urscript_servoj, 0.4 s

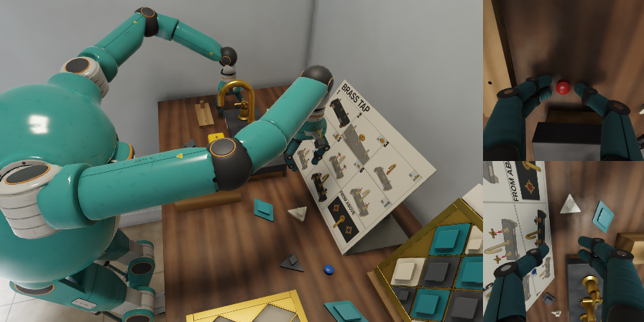R joints 114 33 -69 51 90 -98 -138, 632 -77 145, 0 0 -100, -100 -1 0, 44, tips 0 -31 146, 12 30 147, -12 30 147. L joints 113 84 -112 87 -72 64 20, 519 430 16, 0 0 -100, 100 1 0, 34, tips 0 26 145, 12 -25 146, -12 -26 146. Torso joints 418. Base. Camera 342 -656 692, 15 74 -65, 98 -21 -2
servoj([1.9810, 0.5830, -1.1973, 0.8962, 1.5719, -1.7106, -2.4053]) # right
rq_move(165) # right
set_thumb([0.000, -0.031, 0.146]) # right
set_index([0.012, 0.030, 0.147]) # right
set_middle([-0.012, 0.030, 0.147]) # right
servoj([1.9769, 1.4734, -1.9628, 1.5261, -1.2560, 1.1087, 0.3522]) # left
rq_move(186) # left
set_thumb([0.000, 0.026, 0.145]) # left
set_index([0.012, -0.025, 0.146]) # left
set_middle([-0.012, -0.026, 0.146]) # left
set_torso([0.418])
set_base([0.000, 0.000, 0.0000])

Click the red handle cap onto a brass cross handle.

servoj([1.9827, 0.5808, -1.1975, 0.8917, 1.5716, -1.7112, -2.4073]) # right
rq_move(167) # right
servoj([1.9729, 1.4721, -1.9640, 1.5263, -1.2592, 1.0994, 0.3532]) # left
rq_move(209) # left
set_thumb([0.000, 0.020, 0.145]) # left
set_index([0.012, -0.020, 0.146]) # left
set_middle([-0.012, -0.021, 0.146]) # left
set_base([0.000, 0.000, -0.0003])
